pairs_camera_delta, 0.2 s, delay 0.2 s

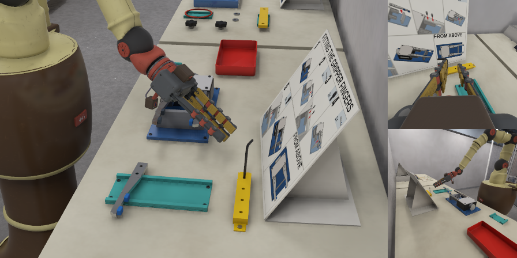R 58 4 1125, 69 71 -17, -46 24 -85, 28. Base. Camera 691, -1 -86 -50

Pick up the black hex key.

position x=+3 y=-16 z=-6 rotation rx=-3.6 ry=-15.6 rz=+8.4 | base forward=+0 left=+0 turn_left=+0.0
